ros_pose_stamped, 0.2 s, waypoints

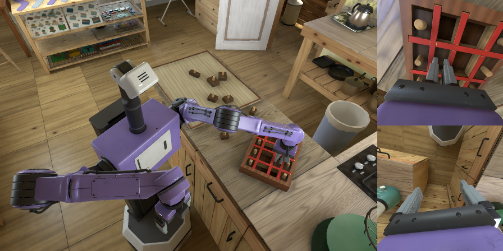R 393 -160 336, 0 0 -100, 0 100 0, 94. L 532 445 70, 0 0 -100, -98 -21 0, 14. Base. Camera 600 -337 1067, -42 50 -75, 77 64 0
right_pose: {position: {x: 0.3925, y: -0.1604, z: 0.3363}, orientation: {x: 0.000, y: 1.000, z: 0.000, w: 0.000}}
right_gripper: {position: 0.0940}
left_pose: {position: {x: 0.5319, y: 0.4452, z: 0.0700}, orientation: {x: 0.777, y: -0.629, z: -0.003, w: 0.000}}
left_gripper: {position: 0.0136}
base: {forward: 0.0000, left: 0.0000, turn_left: 0.000}

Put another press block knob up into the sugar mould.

right_pose: {position: {x: 0.3923, y: -0.1604, z: 0.3364}, orientation: {x: 0.000, y: 1.000, z: 0.000, w: 0.000}}
left_pose: {position: {x: 0.5318, y: 0.4453, z: 0.0698}, orientation: {x: 0.777, y: -0.629, z: -0.003, w: 0.000}}
left_gripper: {position: 0.0090}
